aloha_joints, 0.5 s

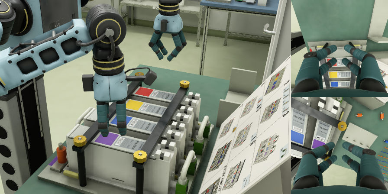R joints 61 68 -44 108 85 -109 101, 446 -341 218, 5 2 -100, 40 -92 0, 16, tips 19 -18 129, 19 14 128, -19 14 128, -19 -14 128. L joints 95 34 -83 107 95 -100 -109, 430 92 217, 2 3 -100, 100 -4 2, 16, tips 19 18 129, 19 -14 128, -19 -14 128, -19 14 128. Torso joints 730. Base. Camera 710 -896 636, -29 82 -49, 94 35 3
[1.650, 0.590, -1.441, 1.864, 1.656, -1.744, -1.900, 0.14, 0.019, 0.018, 0.129, 0.019, -0.014, 0.128, -0.019, -0.014, 0.128, -0.019, 0.014, 0.128, 1.072, 1.193, -0.760, 1.893, 1.485, -1.898, 1.765, 0.15, 0.019, -0.018, 0.129, 0.019, 0.014, 0.128, -0.019, 0.014, 0.128, -0.019, -0.014, 0.128, 0.730, 0.000, 0.000, 0.000]

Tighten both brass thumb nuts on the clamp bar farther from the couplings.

[1.674, 0.723, -1.343, 2.083, 1.789, -1.788, -1.788, 0.30, 0.019, 0.025, 0.132, 0.019, -0.025, 0.131, -0.019, -0.025, 0.131, -0.019, 0.026, 0.131, 1.058, 1.376, -0.678, 2.034, 1.658, -1.957, 1.788, 0.30, 0.019, -0.025, 0.131, 0.019, 0.025, 0.131, -0.019, 0.025, 0.131, -0.019, -0.025, 0.131, 0.730, 0.000, 0.000, 0.000]
